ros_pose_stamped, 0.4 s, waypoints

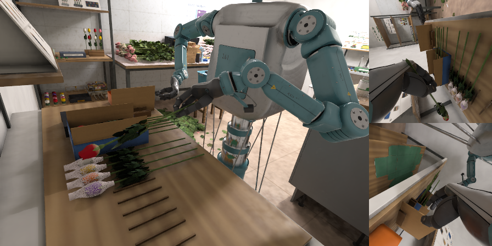R 316 -281 889, 97 0 -26, -2 100 -6, 28, tips 15 26 124, 21 68 126, 4 68 126. L 477 164 995, 81 0 -58, 1 100 2, 0, tips 15 -46 123, 21 -54 125, 4 -52 124. Base. Camera 767 604 1219, -51 -74 -43, -84 54 7
right_pose: {position: {x: 0.3160, y: -0.2808, z: 0.8891}, orientation: {x: -0.026, y: 0.792, z: -0.021, w: 0.609}}
right_gripper: {position: 0.0278}
right_thumb: {thumb_x: 0.0147, thumb_y: 0.0256, thumb_z: 0.1242}
right_index: {index_x: 0.0212, index_y: 0.0684, index_z: 0.1257}
right_middle: {middle_x: 0.0041, middle_y: 0.0685, middle_z: 0.1255}
left_pose: {position: {x: 0.4768, y: 0.1637, z: 0.9948}, orientation: {x: 0.008, y: 0.890, z: 0.007, w: 0.456}}
left_gripper: {position: 0.0000}
left_thumb: {thumb_x: 0.0146, thumb_y: -0.0460, thumb_z: 0.1230}
left_index: {index_x: 0.0214, index_y: -0.0540, index_z: 0.1251}
left_middle: {middle_x: 0.0038, middle_y: -0.0519, middle_z: 0.1245}
base: {forward: 0.0000, left: 0.0000, turn_left: 0.000}

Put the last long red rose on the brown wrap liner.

right_pose: {position: {x: 0.3159, y: -0.2808, z: 0.8891}, orientation: {x: -0.027, y: 0.792, z: -0.020, w: 0.609}}
right_gripper: {position: 0.0281}
right_thumb: {thumb_x: 0.0149, thumb_y: 0.0258, thumb_z: 0.1242}
right_index: {index_x: 0.0212, index_y: 0.0685, index_z: 0.1257}
right_middle: {middle_x: 0.0042, middle_y: 0.0680, middle_z: 0.1255}
left_pose: {position: {x: 0.4715, y: 0.0638, z: 1.0025}, orientation: {x: 0.006, y: 0.885, z: 0.003, w: 0.465}}
left_thumb: {thumb_x: 0.0163, thumb_y: -0.0515, thumb_z: 0.1209}
left_index: {index_x: 0.0209, index_y: -0.0489, index_z: 0.1230}
left_middle: {middle_x: 0.0041, middle_y: -0.0501, middle_z: 0.1237}
